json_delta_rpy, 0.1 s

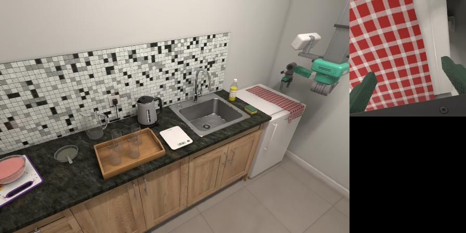R 423 -297 967, 0 0 -100, 0 -100 0, 100. Base. Camera -566 1566 1837, 72 -41 -57, -50 -87 -1

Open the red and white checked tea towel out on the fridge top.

{"arm": {"position": {"x": -11.2, "y": -4.3, "z": 2.9}}}
